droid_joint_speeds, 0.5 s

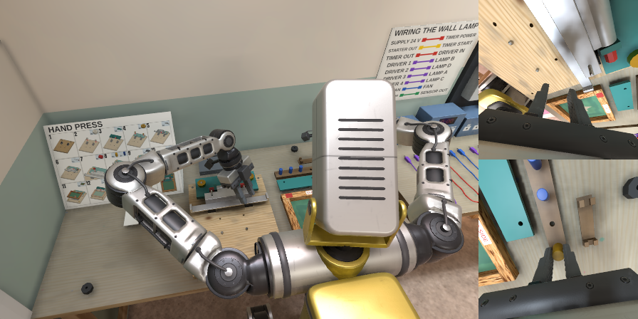R joints 103 35 -111 81 -78 78 -47, 520 -203 38, 0 0 -100, 100 0 0, 19. L joints 114 46 -112 109 128 -76 -81, 359 127 109, -28 -29 -92, 71 -71 0, 34. Torso joints 322. Base. Camera -216 229 814, 72 -10 -68, -17 -99 -3

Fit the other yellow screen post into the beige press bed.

[0.16, 0.02, 0.07, 0.26, 0.06, 0.12, 0.23, 0.91, 0.00, 0.00, 0.00, 0.00, 0.00, 0.00, 0.00, 0.69, 0.000, 0.000, 0.000, 0.000]
